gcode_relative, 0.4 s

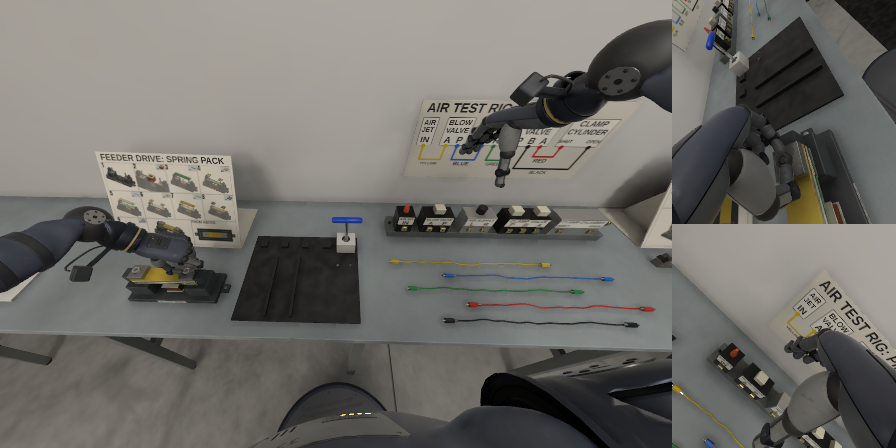R 467 -380 358, 0 0 -100, 100 0 0, 96, tips 15 -12 123, 21 106 124, 4 106 125, -13 107 122, -28 104 102. L 493 319 87, 1 0 -100, 4 100 0, 5, tips 18 -32 106, 18 -60 108, 6 -45 63, -10 -43 55, -22 -42 51. Base. Camera 127 -13 620, 65 -12 -75, -18 -98 0

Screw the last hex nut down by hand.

T2 G91 G1 X-1.5 Y-0.6 Z-0.4 A-0.1 B0.2 C-44.8 S0.0
